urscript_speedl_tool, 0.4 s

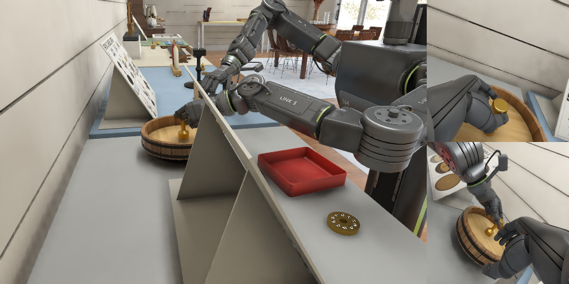R 9 259 868, -21 94 -26, -59 -34 -74, 44, tips 13 11 105, 18 67 106, 4 67 105, -11 68 102, -23 70 92. L -74 262 763, -54 50 68, 78 0 62, 11, tips 12 -25 103, 13 -59 105, 5 -38 53, -9 -35 47, -18 -35 43. Base. Camera 366, 0 41 91, 100 -1 0

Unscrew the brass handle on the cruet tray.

speedl(in_tool([-0.001, 0.000, 0.000, -0.01, 0.00, 0.00]), a=5) # right
rq_move(116) # right
set_thumb([0.000, 0.000, 0.000]) # right
set_index([0.000, 0.000, 0.000]) # right
set_middle([0.000, 0.000, 0.000]) # right
set_ring([0.000, 0.000, 0.000]) # right
set_little([0.000, 0.000, 0.000]) # right
speedl(in_tool([0.000, 0.000, -0.001, 0.14, 0.01, -0.07]), a=5) # left
rq_move(254) # left
set_thumb([0.000, 0.000, 0.000]) # left
set_index([0.000, 0.000, 0.000]) # left
set_middle([0.000, 0.000, 0.000]) # left
set_ring([0.000, 0.000, 0.000]) # left
set_little([0.000, 0.000, 0.000]) # left
set_base([0.000, 0.000, 0.000])
